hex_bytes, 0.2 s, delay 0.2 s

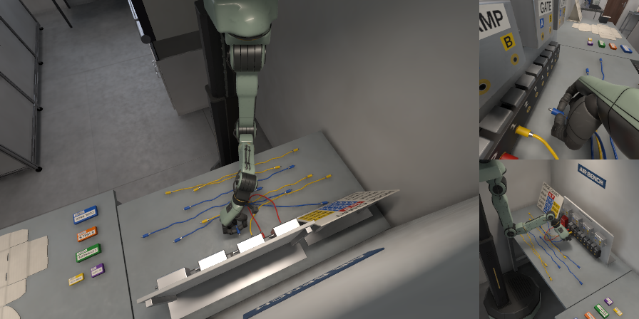R -21 1038 213, 31 88 -35, -92 19 -33, 0, tips 22 43 127, 25 68 130, 8 54 76, -14 52 67. Base. Camera 1968, -1 87 48, 100 1 0

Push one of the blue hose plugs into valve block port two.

80680380E8137FA7EBFFF800800800800800800800800800800800800800800800
